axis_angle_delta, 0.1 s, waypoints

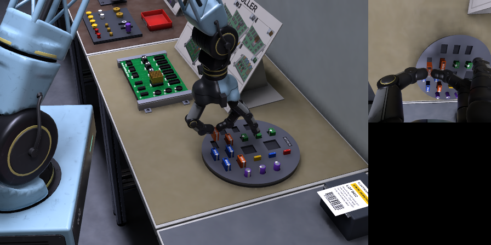R 460 364 66, 4 0 -100, 96 26 4, 6, tips 0 -16 158, 30 108 170, 0 13 160, -30 102 173. Camera 346 -684 919, 2 79 -62, 100 -3 0

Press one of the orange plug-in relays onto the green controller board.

position: 0.1 0.1 0.0; rotation: 0.82 0.58 -0.01 0.5; gripper: 0.0; thumb: 0.0 0.2 -0.2; index: 0.0 0.2 -0.1; middle: 0.0 -0.4 -0.2; ring: 0.0 0.1 -0.1
